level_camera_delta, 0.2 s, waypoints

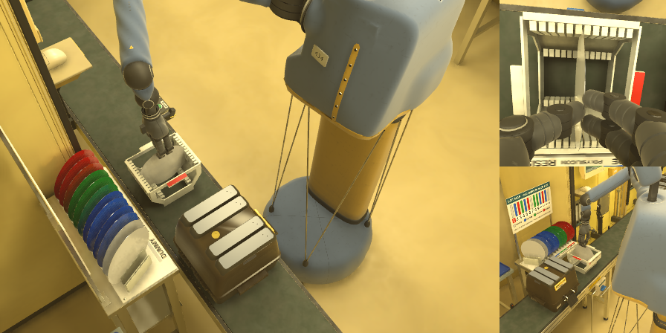R -287 1594 1113, 5 100 -7, 59 -9 -80, 0, tips 0 -9 176, 15 9 177, -15 9 177. Base. Camera 1811, 1 84 55, 100 -2 0

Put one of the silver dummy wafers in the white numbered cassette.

R500501500500500500500t500514493i500487494m500487494 B500500500
